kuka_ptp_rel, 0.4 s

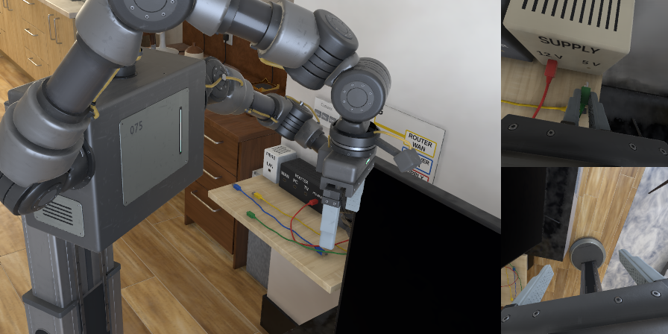R joints 148 -3 -144 92 -29 56 -172, 522 -76 1331, 0 0 -100, 0 -100 0, 110. L joints 23 62 -46 87 -53 -52 -29, 445 602 851, 23 44 -87, 88 -47 0, 14. Torso joints 878. Base. Camera 700 -788 1781, -38 81 -46, 89 45 6

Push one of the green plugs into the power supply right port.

R: PTP_REL {A1 -0.04, A2 -0.02, A3 -0.02, A4 -0.06, A5 0.00, A6 0.02, A7 -0.02}
L: PTP_REL {A1 0.82, A2 -0.48, A3 0.23, A4 -2.38, A5 -0.06, A6 0.73, A7 -0.73}
L: GRIP(0.2)
